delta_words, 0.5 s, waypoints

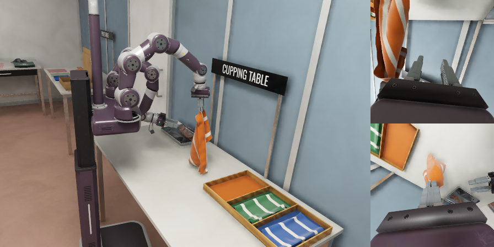R 115 482 1489, 11 99 6, -96 9 25, 2. L -23 655 1675, 97 25 6, -6 -1 100, 45. Base. Camera 885, 2 36 93, 100 -6 0

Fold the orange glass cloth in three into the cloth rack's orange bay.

R up 54 tipaway 0 close 2 L up 54 away 1
